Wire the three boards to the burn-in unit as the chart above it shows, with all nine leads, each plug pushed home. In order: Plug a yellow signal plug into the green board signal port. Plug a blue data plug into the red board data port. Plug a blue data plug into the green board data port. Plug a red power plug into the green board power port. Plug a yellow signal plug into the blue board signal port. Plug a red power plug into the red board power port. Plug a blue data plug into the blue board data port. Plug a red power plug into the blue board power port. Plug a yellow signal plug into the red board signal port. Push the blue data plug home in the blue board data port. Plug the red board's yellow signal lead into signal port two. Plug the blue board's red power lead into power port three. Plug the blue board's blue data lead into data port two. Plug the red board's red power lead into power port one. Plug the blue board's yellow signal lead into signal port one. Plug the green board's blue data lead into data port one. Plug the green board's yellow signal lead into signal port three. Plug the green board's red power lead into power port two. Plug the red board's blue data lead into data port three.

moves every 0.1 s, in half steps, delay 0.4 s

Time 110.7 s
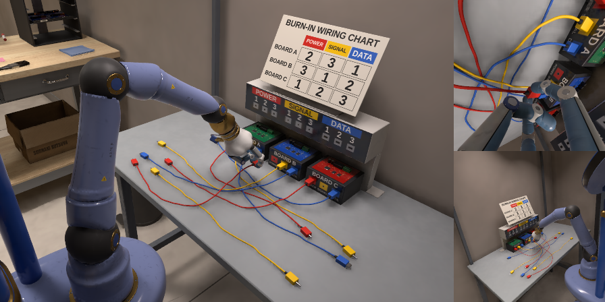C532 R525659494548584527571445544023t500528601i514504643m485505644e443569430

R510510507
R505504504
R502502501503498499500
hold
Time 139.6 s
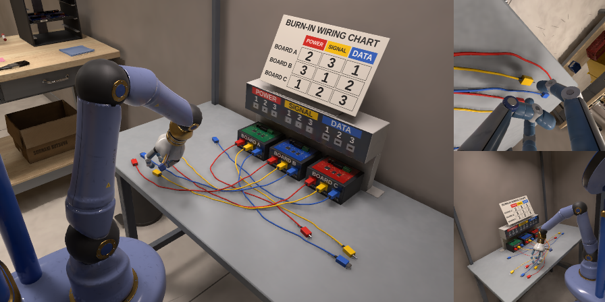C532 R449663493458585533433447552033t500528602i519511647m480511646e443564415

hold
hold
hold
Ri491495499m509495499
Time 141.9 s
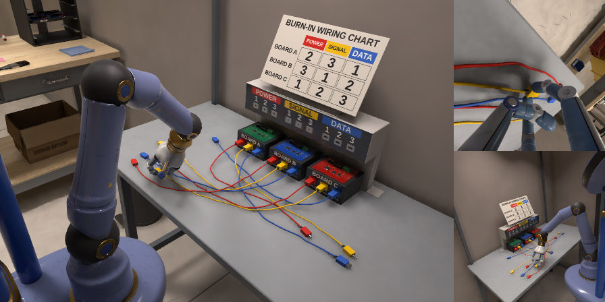C532 R450666492459585534436447555023t500528600i515504643m486504643e443564415

R533422488500536500500
R547436492500536500500
R561452496501536498500
R573464497501536498500
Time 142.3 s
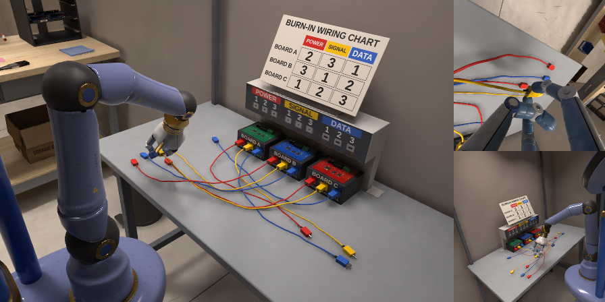C532 R452647490469584543450446568023t500528600i515504643m486504643e431561401

R585478500502536501500
R595488502502536501500
R597492502501536498500
R598492501501538498500
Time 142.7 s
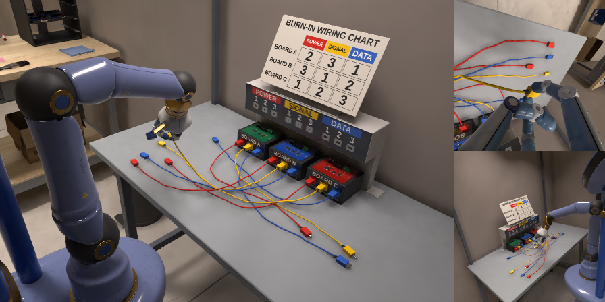C532 R464632488484584551472446580023t500528600i515504643m486504643e425561394

R600492501501538498500
R599492503501538498500
R599492503501538498500
R599492503502536496500
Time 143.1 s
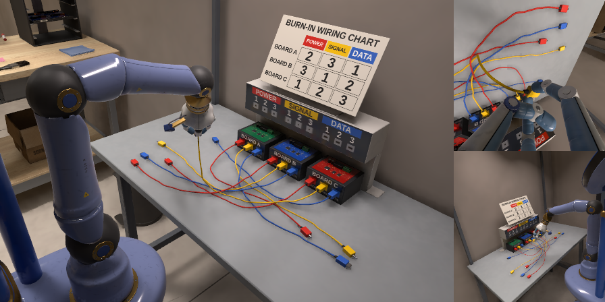C532 R485629488497584554494446584023t500528601i515504643m486504643e431561399

R601492504502536496500
R600492506502538496500
R596496509501538498500
R592500514501538498500
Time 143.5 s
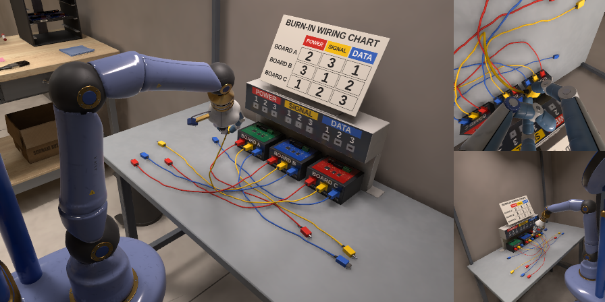C532 R506627489512584553517446582023t500528600i515504643m486504643e439562405

R584508523502536496500
R575516534502534496500
R557522540501528498500
R542522540503522499500
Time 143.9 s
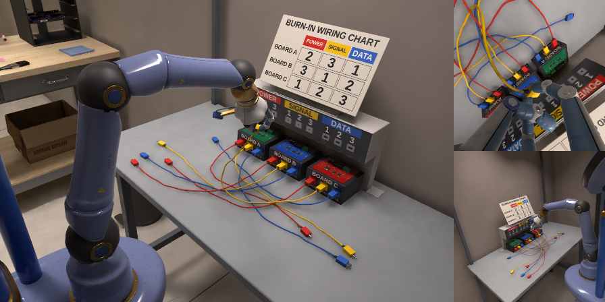C532 R528626490526584548539445574023t500528600i515504643m486504643e449564412

R528518532502516496500
R518514523502512496500
R513510514501508498500
R509506508500506500500
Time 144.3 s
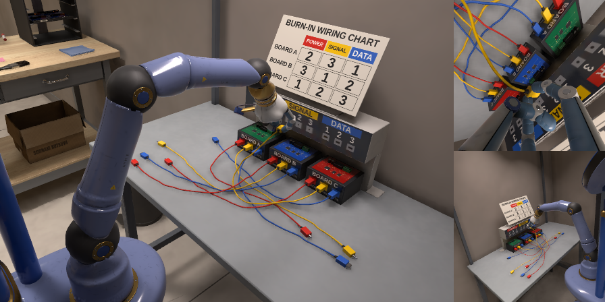C532 R542629496536584541553445565023t500528600i515504643m486504643e456568419

hold
R501500503501500498500
hold
R500500500
